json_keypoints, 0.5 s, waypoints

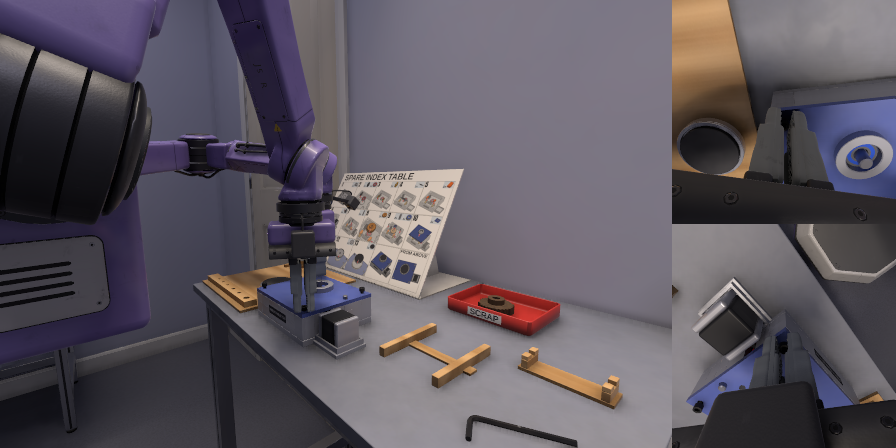R 342 -81 68, 0 1 -100, -87 49 1, 8. L 462 55 69, 0 1 -100, -31 -95 -1, 9. Base. Camera 86 -498 253, 61 78 -14, 79 -62 -2
{"right": {"points": [342.6, -82.0, 188.1, 354.6, -88.2, 68.1, 329.8, -74.4, 68.2]}, "left": {"points": [462.0, 53.9, 188.9, 457.6, 40.9, 68.8, 466.6, 68.1, 68.9]}, "base": [0.0, 0.0, 0.000]}

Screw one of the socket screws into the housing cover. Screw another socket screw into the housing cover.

{"right": {"points": [342.8, -81.7, 188.1, 361.8, -79.1, 68.1, 323.8, -84.3, 68.1]}, "left": {"points": [462.5, 54.7, 188.5, 468.5, 36.1, 68.5, 456.2, 73.5, 68.5]}}
